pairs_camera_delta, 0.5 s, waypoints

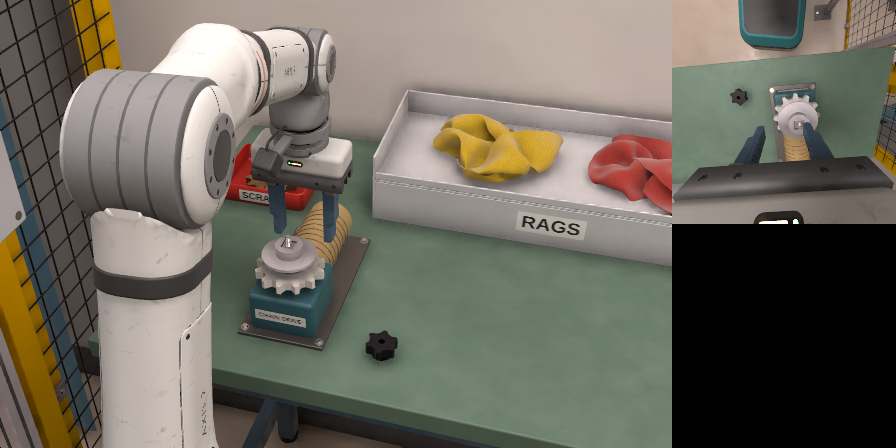R -39 3 1011, 1 80 60, -96 -17 24, 54. Camera 1612, -2 -81 -59

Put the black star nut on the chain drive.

position x=+80 y=+65 z=-16 rotation rx=-0.3 ry=+0.2 rz=-0.2
